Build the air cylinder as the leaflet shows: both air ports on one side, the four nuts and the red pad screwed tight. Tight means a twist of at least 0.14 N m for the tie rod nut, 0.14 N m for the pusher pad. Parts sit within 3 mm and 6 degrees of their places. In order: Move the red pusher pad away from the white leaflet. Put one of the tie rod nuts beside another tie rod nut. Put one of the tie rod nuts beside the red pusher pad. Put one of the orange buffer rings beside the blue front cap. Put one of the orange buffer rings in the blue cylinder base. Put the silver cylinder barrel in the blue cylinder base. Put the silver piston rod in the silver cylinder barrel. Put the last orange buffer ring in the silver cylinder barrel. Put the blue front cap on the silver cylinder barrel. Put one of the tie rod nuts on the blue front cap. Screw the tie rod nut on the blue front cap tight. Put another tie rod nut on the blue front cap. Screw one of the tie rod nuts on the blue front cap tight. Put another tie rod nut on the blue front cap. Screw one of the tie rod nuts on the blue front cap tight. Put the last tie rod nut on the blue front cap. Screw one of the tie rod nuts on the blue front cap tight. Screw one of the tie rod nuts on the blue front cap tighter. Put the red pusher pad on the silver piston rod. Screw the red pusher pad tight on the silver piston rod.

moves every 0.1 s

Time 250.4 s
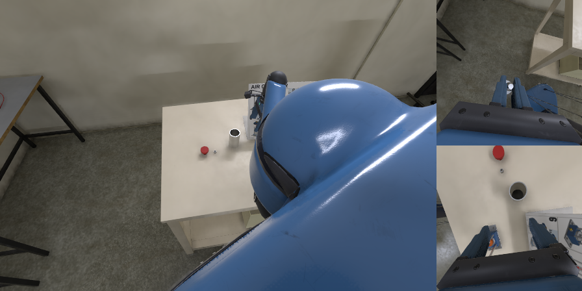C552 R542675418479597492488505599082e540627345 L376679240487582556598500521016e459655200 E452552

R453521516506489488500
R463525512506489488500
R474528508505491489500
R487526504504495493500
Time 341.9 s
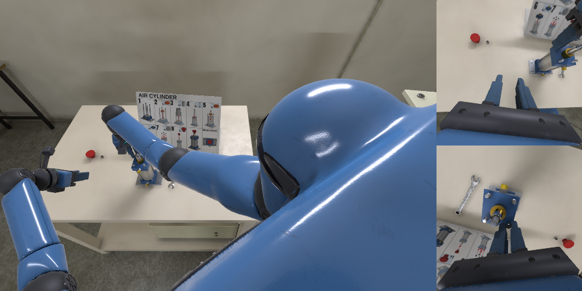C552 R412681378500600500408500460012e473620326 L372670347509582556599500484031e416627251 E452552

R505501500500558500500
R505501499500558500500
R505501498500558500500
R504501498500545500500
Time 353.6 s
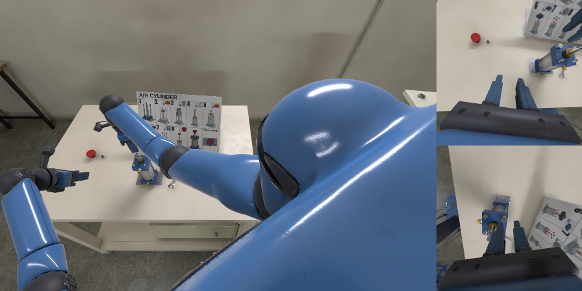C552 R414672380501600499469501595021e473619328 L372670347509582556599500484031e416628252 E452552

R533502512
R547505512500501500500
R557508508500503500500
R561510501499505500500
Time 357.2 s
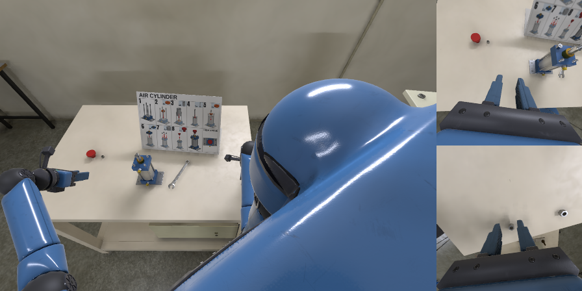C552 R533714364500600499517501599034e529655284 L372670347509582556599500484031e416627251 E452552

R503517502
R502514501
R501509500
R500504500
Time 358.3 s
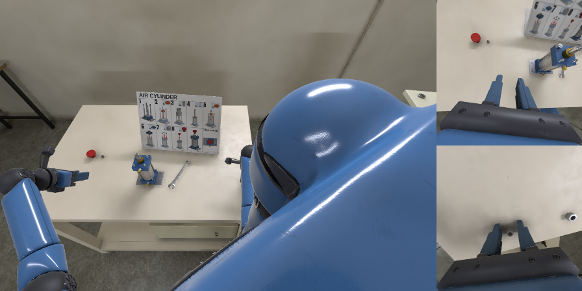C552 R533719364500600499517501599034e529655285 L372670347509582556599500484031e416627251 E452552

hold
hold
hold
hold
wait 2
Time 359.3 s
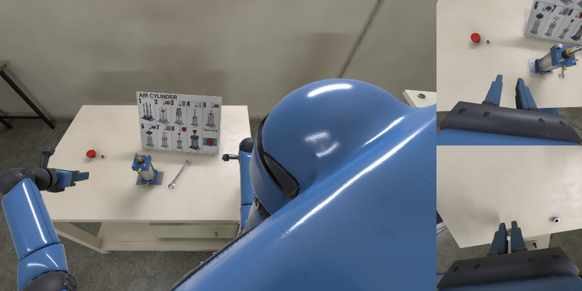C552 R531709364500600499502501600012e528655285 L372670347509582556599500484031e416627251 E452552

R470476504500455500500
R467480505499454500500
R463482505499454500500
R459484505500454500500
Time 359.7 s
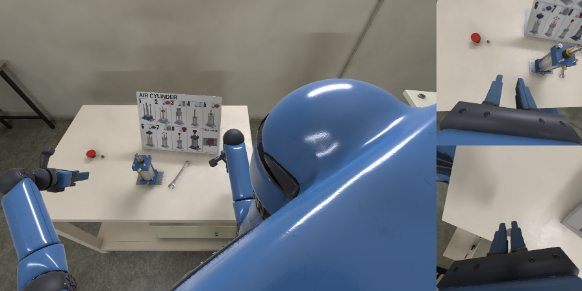C552 R514698367502600500430501571012e527655289 L372670347509582556599500484031e416627251 E452552

R455485504500454500500
R451485503500454501500
R447486501499454501500
R445486500500454500500
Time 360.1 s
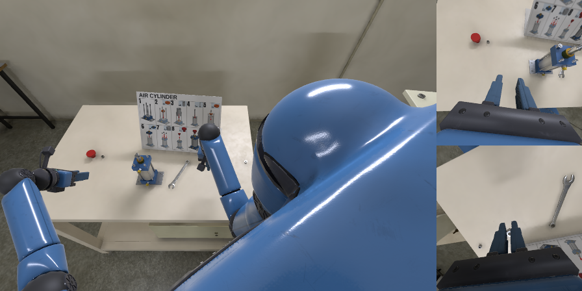C552 R491692368502600500400502508012e522654296 L372670347509582556599500484031e416628252 E452552

R446486501501454501500
R449486501501454501500
R451484502501454501500
R452482503501454501500
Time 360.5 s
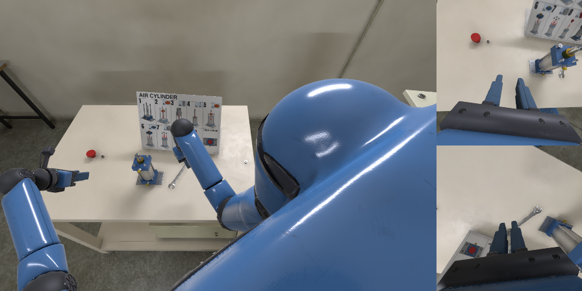C552 R468685368500600503420501440012e513651303 L372670347509582556599500484031e416627251 E452552

R454481503502454501500
R455480503503454501500
R457480502503455501500
R459481500503455500500
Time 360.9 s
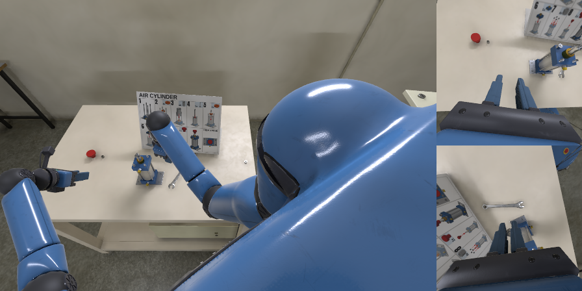C552 R451677369497600505470504405012e502646310 L372670347509582556599500484031e416627251 E452552

R461484498502454499500
R463487497501454499500
R465489495501454499500
R467491494501454498500
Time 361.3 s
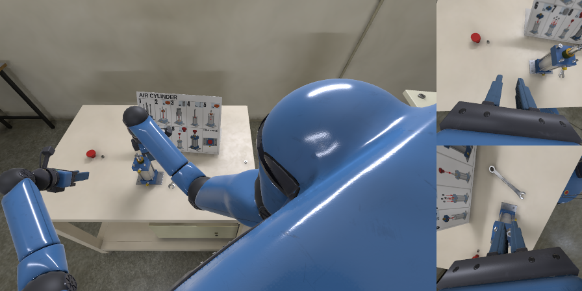C552 R432671368495600504548506412012e491640314 L372670347509582556599500484031e416627251 E452552

R475499495499458497500
R484506496498464496500
R492511497498477498500
R498513499499491500500
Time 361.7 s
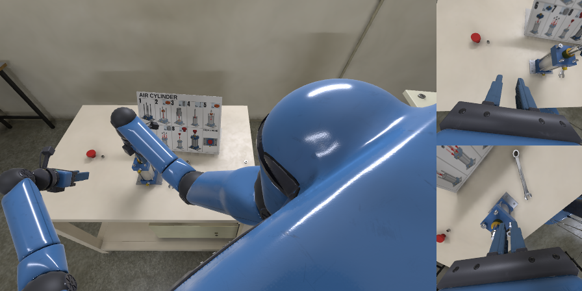C552 R426673366499600500581501441012e485636317 L372670347509582556599500484031e416627251 E452552

R501510500500498500500
hold
R501500499
hold
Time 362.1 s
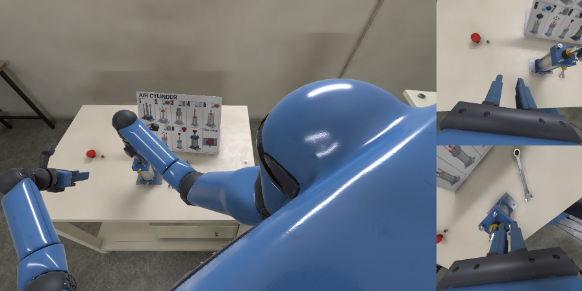C552 R426676366499600500582501442012e485636316 L372670347509582556599500484031e416628251 E452552

hold
R500500500
hold
R500502500
R500504500
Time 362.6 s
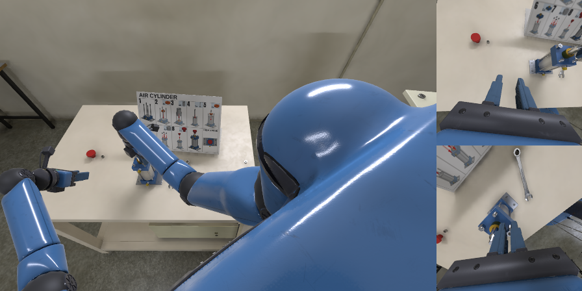C552 R426677366499600500582501442012e486636316 L372670347509582556599500484031e416627251 E452552

hold
hold
hold
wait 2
R501505500
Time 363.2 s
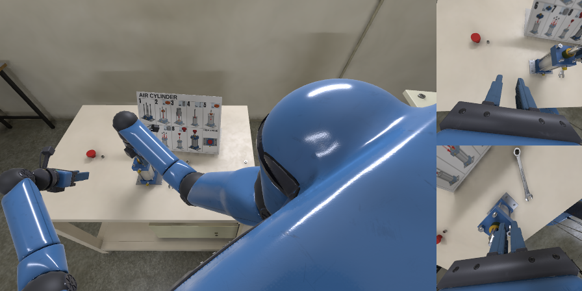C552 R426677366499600500582501442012e486636316 L372670347509582556599500484031e416627251 E452552

R501509500
R500506500
R500501500
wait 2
R500501499
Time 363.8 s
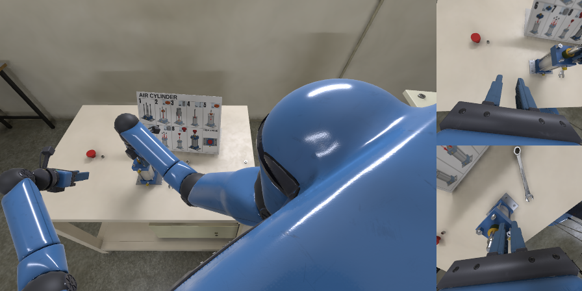C552 R426680366499600500582501442012e486637316 L372670347509582556599500484031e416627251 E452552

R501502499500504500500
R502501498500523500500
R503501497500543500500
R503501496500552500500
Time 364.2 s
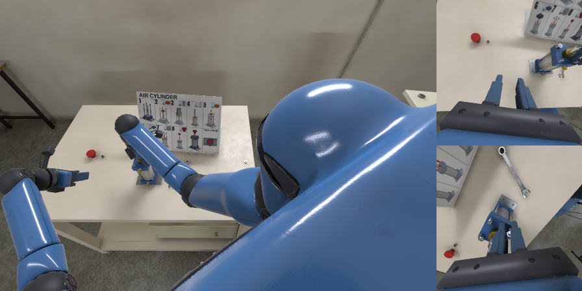C552 R426680366499600501557501418012e487638315 L372670347509582556599500484031e416627251 E452552

R502501495500554500500
R501501495500554500500
R501501495500553500500
R500501496500553500500
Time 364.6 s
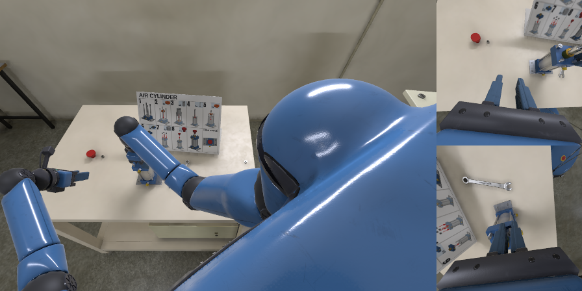C552 R427680364500600502478502402012e487638314 L372670347509582556599500484031e416627251 E452552

R499501496499554500500
R498501497500554500500
R498501497500553500500
R497501498500553500500
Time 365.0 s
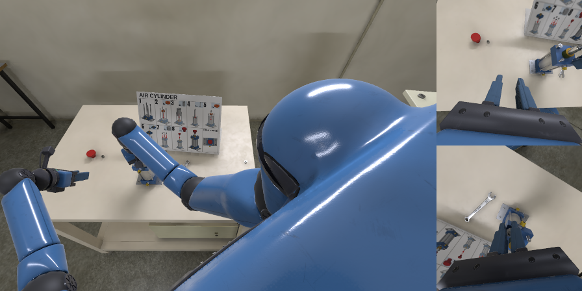C552 R426680363501600501413501450012e487638313 L372670347509582556599500484031e416628252 E452552

R497501499500554500500
R496501500500554500500
R497501500500554500500
R497501501500554501500
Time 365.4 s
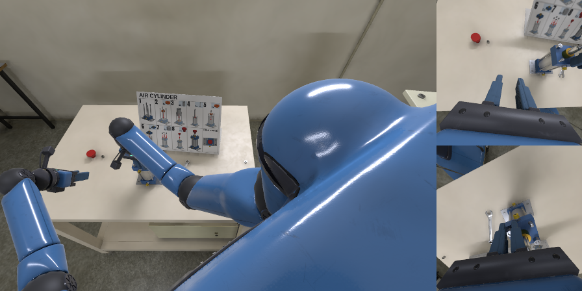C552 R424680362501600500405501530012e485637314 L372670347509582556599500484031e416628252 E452552

R498501501500550500500
R499501501500531500500
hold
hold
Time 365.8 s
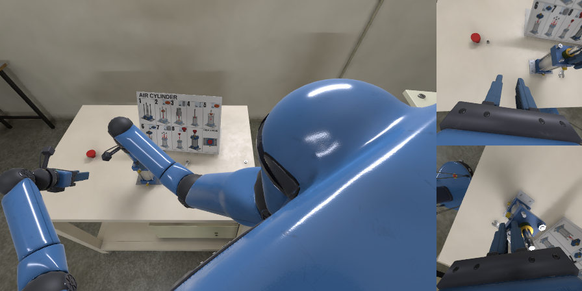C552 R423680363501600500430501571012e484636315 L372670347509582556599500484031e416627251 E452552

hold
R501501499499500500515
R501501499499500500506
hold
hold
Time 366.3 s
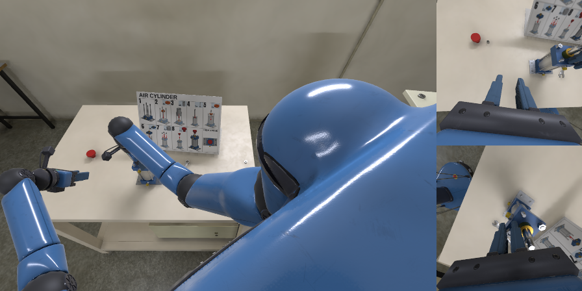C552 R423680363501600500430501572012e484636315 L372670347509582556599500484031e416627251 E452552

hold
hold
R500499499500497500500
R497498494500487500500
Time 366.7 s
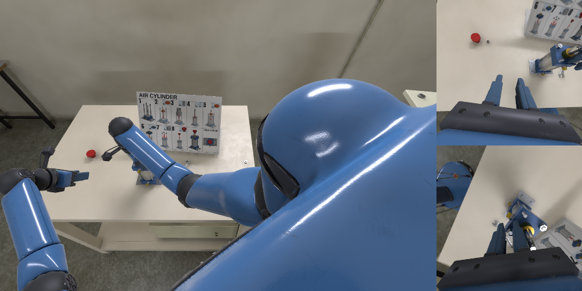C552 R423681362501600499429501570018e484636314 L372670347509582556599500484031e416627251 E452552

R496497488500474500500
R501498488500459500500
R507499491500448500500
R512500495500443500500
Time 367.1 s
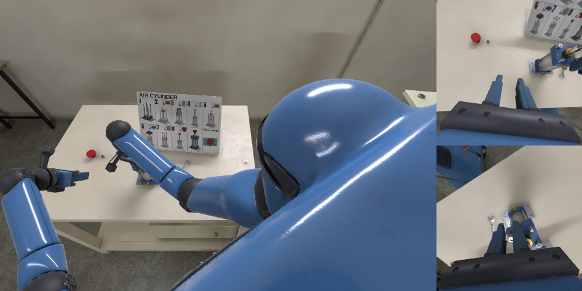C552 R423680358501600500402501518018e486638312 L372670347509582556599500484031e416627252 E452552

R514500500500442500500
R513500504500442500500
R511500507500442500500
R509499509500442500500
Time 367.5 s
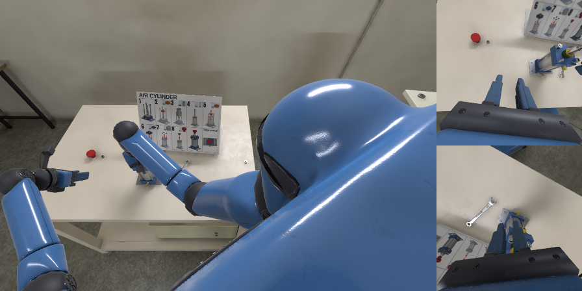C552 R429680359500600501424501435018e489641311 L372670347509582556599500484031e416627251 E452552

R508500511500443500500
R505500512500442500500
R502500512500442499500
R497500512500442500500
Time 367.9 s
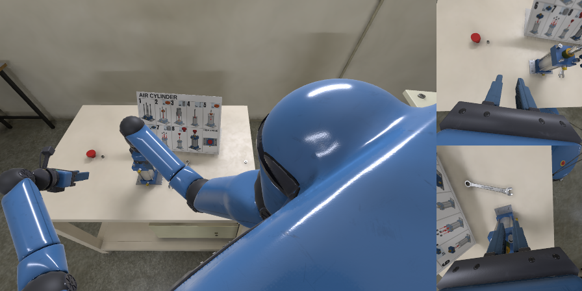C552 R431680364499600501492501400018e490640313 L372670347509582556599500484031e416627251 E452552

R493499510500444500500
R489499503501454500500
R487500496501467500500
R492500495500483500500
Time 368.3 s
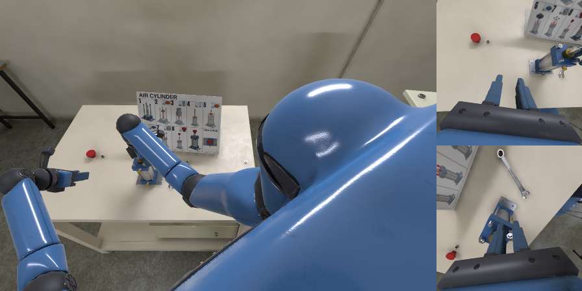C552 R427680366499600501567501426018e487637315 L372670347509582556599500484031e416627251 E452552

hold
R500499500500499501500
hold
hold
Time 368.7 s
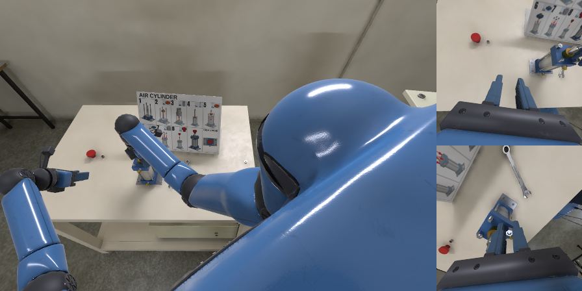C552 R426680366499600500571501429018e487637315 L372670347509582556599500484031e416628252 E452552

hold
hold
R500500500500500500482
hold
hold
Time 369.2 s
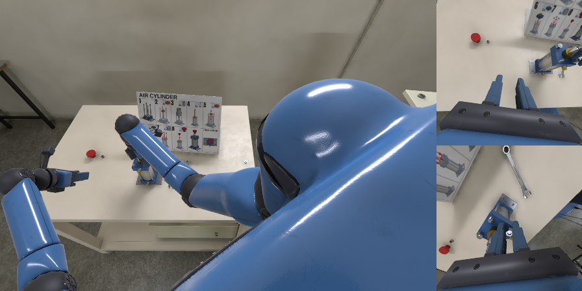C552 R426680366498600501570502429013e487637315 L372670347509582556599500484031e416627252 E452552

hold
hold
hold
R501500498500514499500
R502500497500537499500
